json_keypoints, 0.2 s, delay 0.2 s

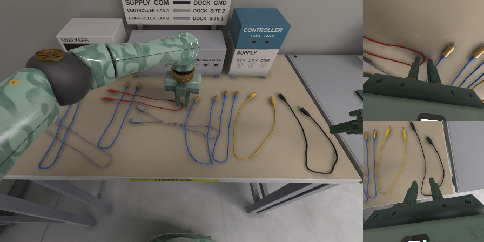R 379 -398 131, 40 1 -92, 0 -100 -1, 30. L 568 -3 20, 0 1 -100, -14 -99 -1, 20. Base. Head 0 54. Camera 153 0 472, 59 0 -80, 0 -100 0
{"right": {"points": [331.0, -398.8, 240.8, 378.9, -373.0, 131.0, 378.8, -423.4, 130.6]}, "left": {"points": [568.6, -4.5, 140.3, 565.5, -22.7, 20.0, 571.1, 16.8, 20.5]}, "base": [0.0, 0.0, 0.000], "head": [0.000, 0.934]}

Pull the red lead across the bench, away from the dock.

{"right": {"points": [330.9, -398.9, 240.8, 378.9, -373.1, 130.9, 378.8, -423.4, 130.6]}, "left": {"points": [568.4, -4.3, 132.9, 565.4, -22.5, 12.7, 570.9, 17.0, 13.2]}, "base": [-0.2, 0.0, 0.000], "head": [0.000, 0.932]}
